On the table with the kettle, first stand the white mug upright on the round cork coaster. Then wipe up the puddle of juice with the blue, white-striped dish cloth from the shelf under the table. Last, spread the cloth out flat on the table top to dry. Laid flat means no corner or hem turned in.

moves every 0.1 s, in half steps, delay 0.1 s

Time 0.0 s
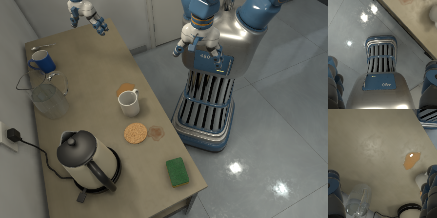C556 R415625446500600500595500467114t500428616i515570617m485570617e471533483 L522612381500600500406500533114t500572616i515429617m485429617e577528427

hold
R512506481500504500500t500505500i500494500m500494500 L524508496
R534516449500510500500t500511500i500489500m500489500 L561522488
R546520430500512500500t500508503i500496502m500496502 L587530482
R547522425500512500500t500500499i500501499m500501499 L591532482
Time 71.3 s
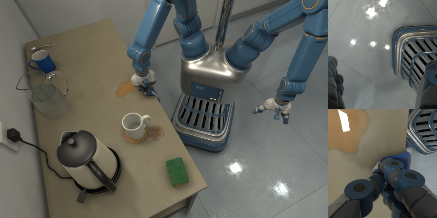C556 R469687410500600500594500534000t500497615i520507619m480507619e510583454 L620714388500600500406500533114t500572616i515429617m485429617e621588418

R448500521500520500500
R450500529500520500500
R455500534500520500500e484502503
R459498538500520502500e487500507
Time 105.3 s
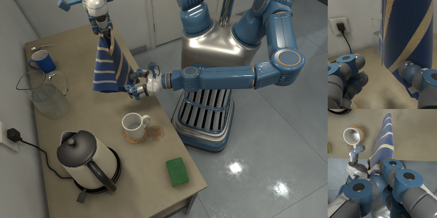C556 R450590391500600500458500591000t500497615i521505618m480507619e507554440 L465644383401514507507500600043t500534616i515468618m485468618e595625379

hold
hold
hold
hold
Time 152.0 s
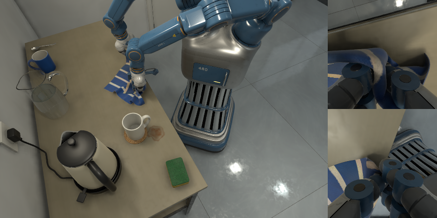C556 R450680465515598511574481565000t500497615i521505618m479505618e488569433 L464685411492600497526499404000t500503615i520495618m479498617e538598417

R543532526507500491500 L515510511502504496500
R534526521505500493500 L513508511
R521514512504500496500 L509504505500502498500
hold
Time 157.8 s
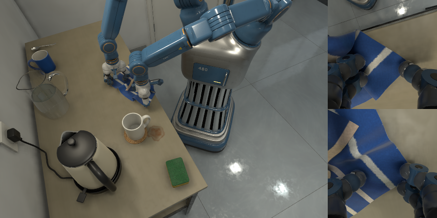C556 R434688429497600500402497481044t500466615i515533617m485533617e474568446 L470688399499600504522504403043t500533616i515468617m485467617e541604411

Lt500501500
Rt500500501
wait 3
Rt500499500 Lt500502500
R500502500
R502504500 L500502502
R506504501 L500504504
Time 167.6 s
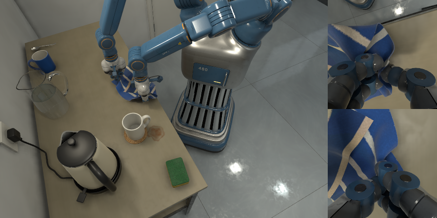C556 R435682429500600500402500481000t500500613i518499615m481499615e475565448 L470683400500600501522501403000t500509610i516492613m485492613e541600412

hold
Rt500495503i497507504m503507504
Rt500492503
hold
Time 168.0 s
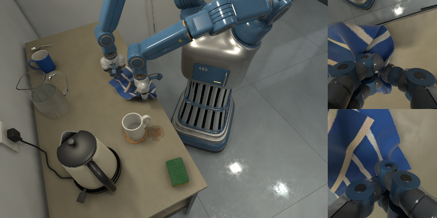C556 R435680429500600500402500481000t500500614i519500616m481500616e477563449 L470681400500600501522501403000t500509610i516492613m485492613e541599412

hold
hold
hold
hold
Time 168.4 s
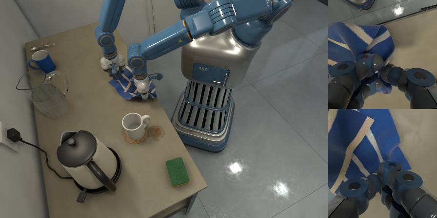C556 R435680429500600500402500481000t500494616i517505618m483505618e477563449 L470681400500600501522501403000t500509610i516492613m485492613e541599412

hold
Rt500499500
Ri499499500m501499500
Rt500504497i499496498m501495498
Rt500509494i499491495m501491495
Rt500501499i499499499m501498499
Rt500498501i499502501m501502501
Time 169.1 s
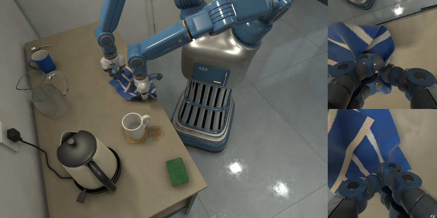C556 R435680429500600500402500481000t500494615i516504618m484503617e477563449 L470681400500600501522501403000t500509610i516492613m485492613e541599412

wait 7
Ri499500500
hold
hold
hold
hold
R489492513500464500500
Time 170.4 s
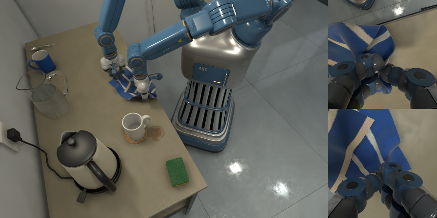C556 R435680429500600500402500481000t500492616i516506619m484505618e477563449 L470681400500600501522501403000t500509610i516492613m485492613e541599412

R478484524500426500500t500493502i499507503m501508503
R474480528500412500500t500479503i499521503m501522504
R478482526500412500500t500471501i499531499m501532500
R482484520500412500500t500475499
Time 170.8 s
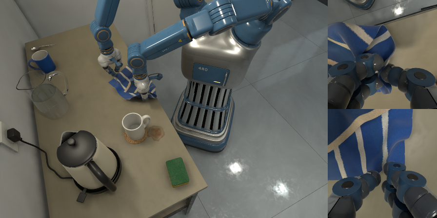C556 R431677434500600500426500433008t500482618i515514621m484513621e473561456 L470681400500600501522501403000t500509610i516492613m485492613e541599412

R484486518500412500500t500485498
R487490515500414500500t500490498i500513497m500514497
R493494511500414500500i500508499
R496494504500412500500
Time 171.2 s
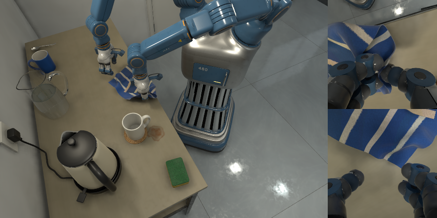C556 R428674437500600500484500401051t500462616i515536618m485536618e469560464 L470681400500600501522501403000t500509610i516492613m485492613e541599412

R500496500500412500500
R502500498500414500500
R506502495500414500500
R509504491500412500500
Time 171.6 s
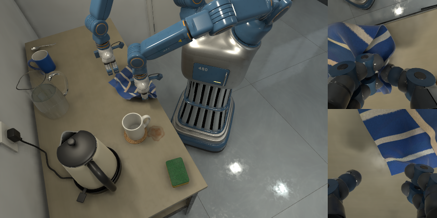C556 R427674437500600500549500413057t500459616i515539618m485540617e467560469 L470681400500600501522501403000t500509610i516492613m485492613e541599412

R513508485500412500500
R516512480500414500500
R520514476500414500500
R522514474500414500500
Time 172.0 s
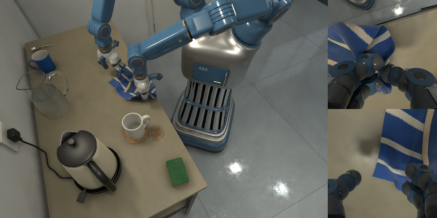C556 R431676434500600500593500463058t500459616i515539618m485540617e465562471 L470681400500600501522501403000t500509610i516492613m485492613e541599412

R520514474500420500500
R512510483500450500500
hold
R500498500500498500500
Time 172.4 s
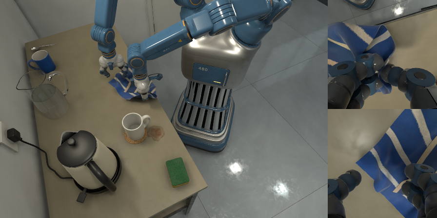C556 R434678429500600500599500510058t500459616i515540618m485540617e463565470 L470681400500600501522501403000t500509610i516492613m485492613e541599412

R500498502
hold
hold
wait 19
R500528504500492500500t500502500i500497500m500498500
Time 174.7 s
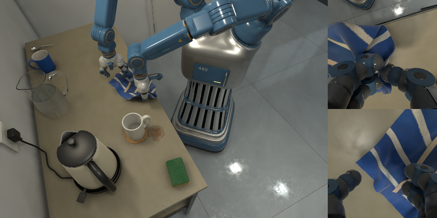C556 R434678429500600500599500511058t500459616i515540618m485540617e463565470 L470681400500600501522501403000t500509610i516492613m485492613e541599412

R499556508500482500500i500498500m500499500
R497552506500484500500t500506499i500495499m500495499
R498532504500490500500t500501500i500499500m500499500e491518485
R502514504500494500500t500505499i500495499m500496499
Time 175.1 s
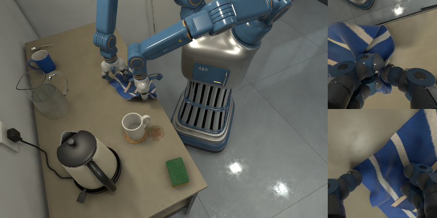C556 R433687430500600500598500520054t500461616i515537618m485538617e459570468 L469681400500600501522501403000t500509610i516492613m485492613e541599412

Rt500500501i500499500m500499500
Rt500501500i500499500
Rt500504500i500497500m500497500
Rt500505499i500496499m500496500
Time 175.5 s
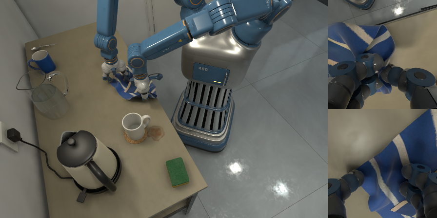C556 R434688430500600500598500522049t500464615i515535617m485536617e459570466 L470681400500600501522501403000t500509610i516492613m485492613e541599412

Rm500497500
Rt500502500i500498500
hold
hold
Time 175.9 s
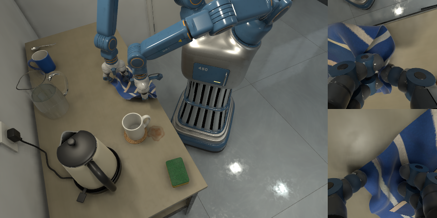C556 R434688430500600500597500522042t500468615i515532617m485534617e459570466 L470681400500600501522501403000t500509610i516492613m485492613e541599412

hold
hold
Rt500499501
hold
Rm500500501
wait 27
R500506500
R500508500
hold
hold
hold
hold
hold
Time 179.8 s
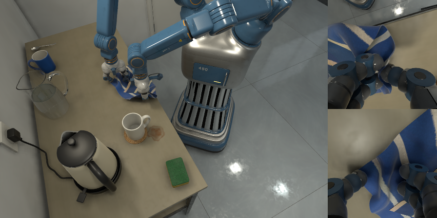C556 R434688430500600500598500522042t500468615i515532617m485533617e459570466 L470681400500600501522501403000t500509610i516492613m485492613e541599412

hold
Rt500501500i500499500m500499500
Rt500505499i500495499m500495499
Rt500510497i500491498m500491498
R502508502t500512496i500489497m500489497
Rt500511496i500491497m500490497
Rt500508497i500492498m500492498
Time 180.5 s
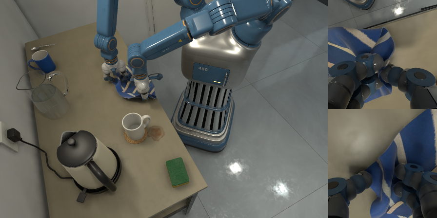C556 R434689430500600500597500522025t500477613i515524615m485526615e459571466 L470681400500600501522501403000t500509610i516492613m485492613e541599412

Ri500494499m500494499
Rt500504499i500495499m500495499
Rt500503500i500496499m500496499
Rt500503500i500496499m500496499
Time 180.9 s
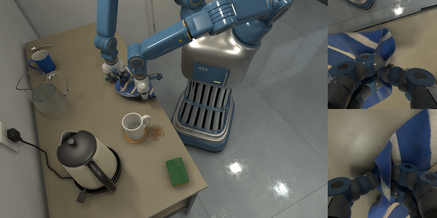C556 R434689430500600500598500522012t500483610i515517614m485519614e458571466 L470681400500600501522501403000t500509610i516492613m485492613e541599412

R500500500t500503500
Ri500497500m500497500
Rt500503500i500497500m500497500
Rm500497500
Rt500503499i500497499m500497499
Rt500503499i500497499m500497499
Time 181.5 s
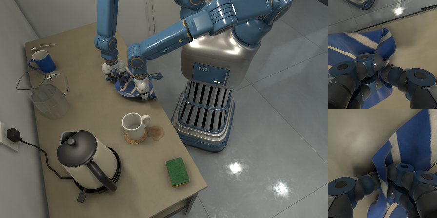C556 R434690430500600500598500522003t500488610i515513613m485514613e458571466 L470681400500600501522501403000t500509610i516492613m485492613e541599412

Rm500497499
Ri500498500
Rt500502500i500498500m500498500
Ri500498500m500498500
Ri500498499
Rt500502499i500497499m500498499
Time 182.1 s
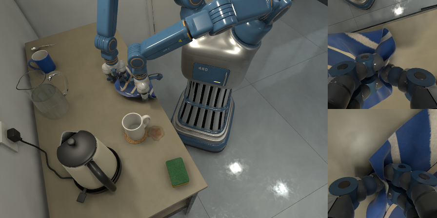C556 R434690430500600500598500522000t500491610i515510613m485511613e458571466 L470681400500600501522501403000t500509610i516492613m485492613e541599412

Rm500498499
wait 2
Rm500498500
Ri500498499
Rt500502500
Rm500498499
Rt500503499i500497499
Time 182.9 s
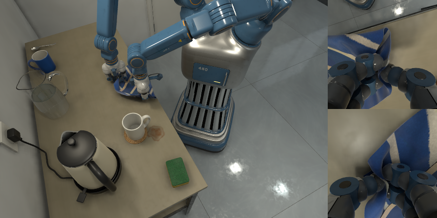C556 R434690430500600500598500522000t500492610i515509613m485510613e458571466 L470681400500600501522501403000t500509610i516492613m485492613e541599412

Rm500497499
hold
Rt500503498i500496498
hold
Rm500497498
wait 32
Rt500506496i500494497m500495497
Rt500507495i500493496m500494496
R500502500
hold
Rm500494496
hold
hold
hold
hold
hold
hold
hold
hold
hold
hold
hold
hold
hold
hold
hold
hold
hold
hold
hold
hold
hold
hold
R500496502 L500496500
R504466504500502500500t500506496i500494496m500495497 L502476502t500497499i499503499m500503499
